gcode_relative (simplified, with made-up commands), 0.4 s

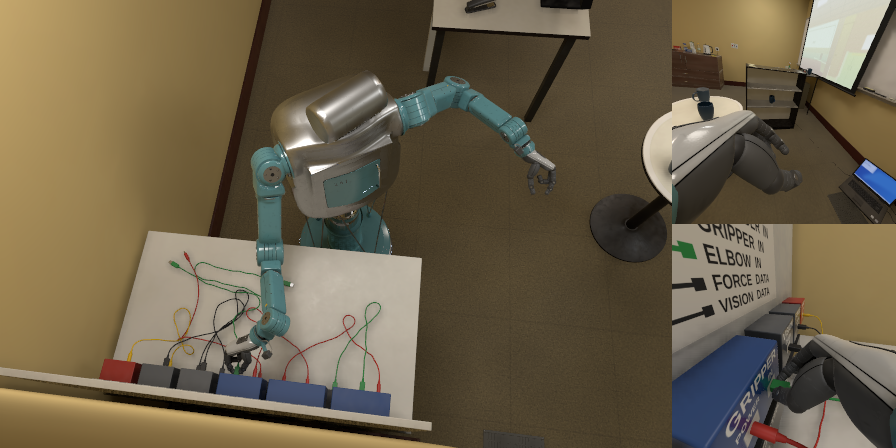R 521 -566 175, 55 -39 -74, -55 -84 3, 1, tips 12 37 123, 15 61 126, 7 45 63. L 390 559 232, 69 -33 -64, -42 -91 0, 17, tips 15 -25 124, 15 -69 125, 6 -43 74. Base. Camera 831 -292 1781, -36 11 -92, 39 92 -4

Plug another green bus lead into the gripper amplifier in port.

T1 G91 G1 X-6.8 Y2.5 Z-1.4 A0.0 B0.0 C0.0 S0.0
T2 G91 G1 X0.0 Y0.0 Z0.0 A0.0 B0.0 C0.0 S16.9
M100 (base) 0.3 -0.1 0.0
